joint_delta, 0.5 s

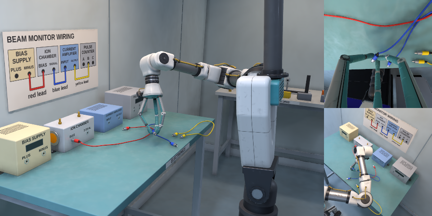R joints 79 59 -64 117 108 -98 -165, 473 -208 57, -24 27 -93, -71 -70 -2, 5, tips 0 -19 198, 1 2 198, -6 2 200. Torso joints 280. Base. Camera -110 1046 525, 39 -88 -26, -91 -42 4

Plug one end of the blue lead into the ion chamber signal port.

R508512511515485572726517t500519494i476486488m529485485 B500500500
